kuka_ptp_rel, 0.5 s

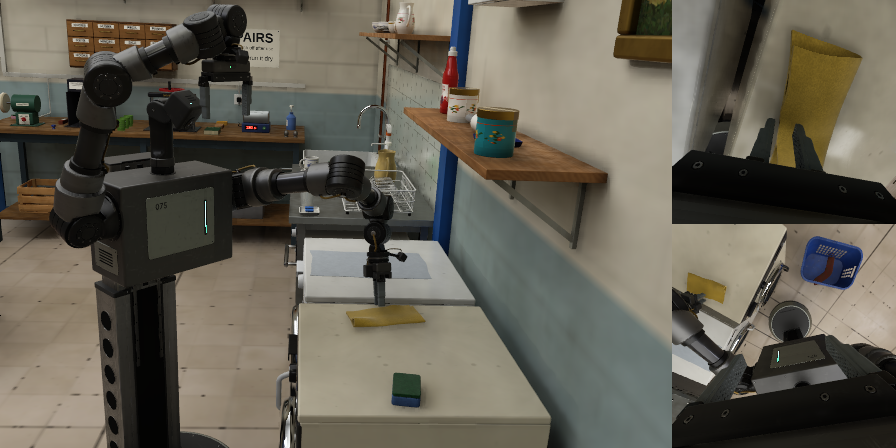R joints 162 0 -117 62 41 115 -80, 316 10 612, 0 0 -100, 0 -100 0, 110. L joints 108 6 119 110 70 -3 33, 468 468 30, 25 -17 -95, 78 -55 31, 26. Torso joints 696. Camera 1528 -956 806, -63 72 -29, 74 67 4

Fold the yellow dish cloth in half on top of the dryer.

L: PTP_REL {A1 3.16, A2 -2.82, A3 -3.93, A4 0.55, A5 0.13, A6 6.17, A7 0.49}
